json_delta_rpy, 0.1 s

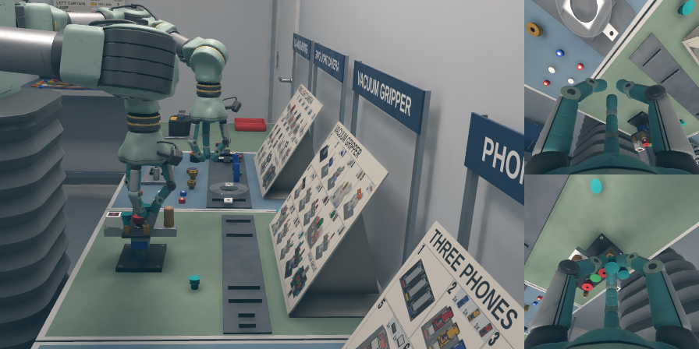R 373 -35 142, 0 0 -100, -97 -24 0, 14, tips 0 -15 146, 14 8 146, -13 7 146. L 484 327 150, 0 0 -100, 93 -36 0, 17, tips 0 17 147, 14 -8 147, -15 -8 146. Base. Camera 504 -1087 523, 8 96 -28, 100 -7 4

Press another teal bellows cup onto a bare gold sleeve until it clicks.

{"right": {"grip": 0.00}}
